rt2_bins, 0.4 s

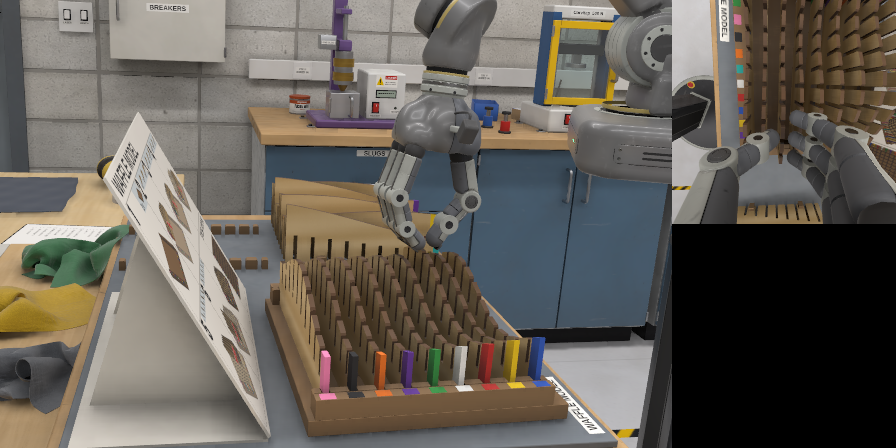R 364 356 150, 6 12 -99, 91 40 10, 11, tips 0 -18 176, 30 16 178, 0 16 178, -30 16 178. Base. Camera 275 1353 428, 19 -94 -27, -98 -21 5

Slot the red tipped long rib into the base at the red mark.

0 129 127 127 125 132 129 253 128 132 128 128 124 129 128 125 129 128 124 128 128 128 128
